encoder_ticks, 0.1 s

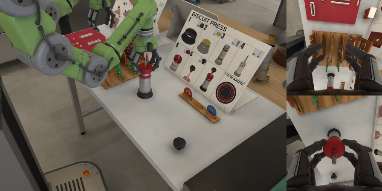R joints -30 12 21 81 118 150 148, 469 32 141, 1 1 -100, 100 0 1, 38, tips 20 -27 145, 18 27 145, -18 28 145, -18 -28 145. L joints 30 -29 78 64 59 -147 -136, 395 383 185, 0 0 -100, 97 26 0, 57, tips 19 37 147, 18 -36 146, -18 -36 147, -18 37 146. Torso joints 819. Base. Camera 116 -767 735, 30 70 -65, 92 -40 0
1703,2184,2289,2969,3393,3758,3734,38,20,-27,145,18,27,145,-18,28,145,-18,-28,145,2395,1720,2931,2771,2722,381,498,57,19,37,147,18,-36,146,-18,-36,147,-18,37,146,819,0,0,2048

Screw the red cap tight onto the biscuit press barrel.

1702,2176,2302,2967,3375,3775,3719,25,20,-26,145,18,26,145,-18,27,145,-18,-27,145,2394,1719,2932,2770,2722,380,499,57,18,37,146,18,-37,146,-18,-36,147,-18,37,147,819,0,0,2048
